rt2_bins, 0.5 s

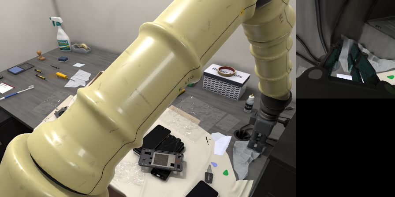R 420 -908 20, 0 1 -100, -69 73 0, 24. Camera -35 -426 667, 79 -11 -60, -18 -98 -5

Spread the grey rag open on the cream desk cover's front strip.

0 128 131 126 127 128 128 201
